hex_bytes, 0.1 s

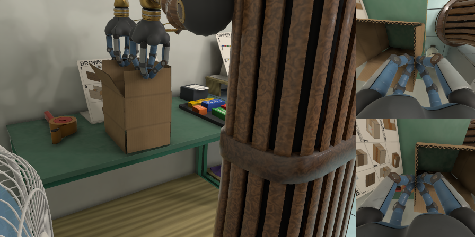R -224 210 1278, -3 100 4, -22 3 -98, 6, tips 0 -13 177, 13 1 176, 1 13 176, -13 -2 177. L -103 208 1052, -10 98 15, 97 13 -21, 8, tips 0 14 178, 14 -1 178, 1 -14 178, -13 0 177. Base. Camera 1296, 0 33 94, 100 -1 0

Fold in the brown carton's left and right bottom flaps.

8258287FE7FD80A844F398007F280180D7FD7FE80380D7FE7F48007FE81F7DC8037FF81F83EF0B8008008008118037FC8017F37FD7F17FF7FC800800800
